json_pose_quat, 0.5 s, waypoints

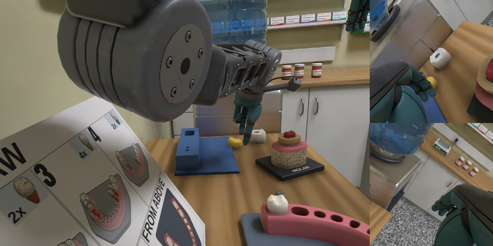R 589 -160 344, 0 0 -100, 100 0 0, 96, tips 15 -12 123, 21 106 124, 4 106 125, -13 107 122. L 548 134 88, 0 18 -98, -99 12 2, 58, tips 15 -11 124, 24 -83 125, 6 -84 125, -10 -40 66. Base. Camera -80 236 323, 95 9 -29, 7 -99 -8
{"right": {"position": [0.589, -0.160, 0.344], "rotation": [0.000, 0.707, 0.707, 0.000], "gripper": 0.096, "thumb": [0.015, -0.012, 0.123], "index": [0.021, 0.106, 0.124], "middle": [0.004, 0.106, 0.125], "ring": [-0.013, 0.107, 0.122]}, "left": {"position": [0.548, 0.134, 0.088], "rotation": [0.062, -0.661, 0.745, 0.067], "gripper": 0.058, "thumb": [0.015, -0.011, 0.124], "index": [0.024, -0.083, 0.125], "middle": [0.006, -0.084, 0.125], "ring": [-0.010, -0.040, 0.066]}, "base": [0.000, 0.000, 0.000]}

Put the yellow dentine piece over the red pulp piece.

{"right": {"position": [0.590, -0.160, 0.344]}, "base": [0.118, 0.000, -0.001]}
